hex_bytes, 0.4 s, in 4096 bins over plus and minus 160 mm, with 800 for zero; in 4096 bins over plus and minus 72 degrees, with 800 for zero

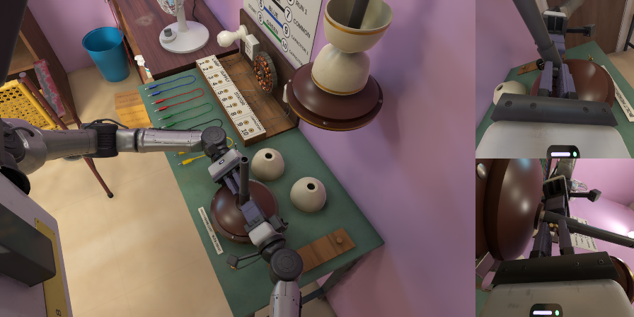R 20 756 361, -43 8 90, -43 -89 -12, 16. L -7 758 418, 43 1 -90, -77 52 -36, 12. Base. Camera 866, -1 83 56, 100 2 0

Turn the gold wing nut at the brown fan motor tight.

8037F677F80C801496D568028068068007FF5C8FFF800800800
